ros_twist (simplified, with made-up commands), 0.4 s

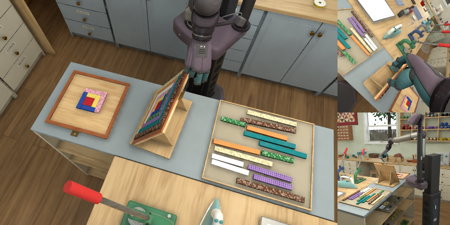R 391 259 1220, -9 -17 -98, 72 67 -18, 28, tips 15 26 124, 24 68 125, 6 68 125, -10 40 66, -22 39 60. Base. Camera 819 525 1894, -33 -31 -89, -70 72 1

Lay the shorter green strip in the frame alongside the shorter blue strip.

twist: {linear: {x: -0.124, y: 0.175, z: -0.195}, angular: {x: 0.16, y: -0.12, z: -0.36}}
gripper: {position: 0.028}
thumb: {thumb_x: 0.000, thumb_y: 0.000, thumb_z: 0.000}
index: {index_x: 0.000, index_y: 0.000, index_z: 0.000}
middle: {middle_x: 0.000, middle_y: 0.000, middle_z: 0.000}
ring: {ring_x: 0.000, ring_y: 0.000, ring_z: 0.000}
little: {little_x: 0.000, little_y: 0.000, little_z: 0.000}
cmd_vel: {linear: {x: 0.000, y: 0.000}, angular: {z: 0.000}}
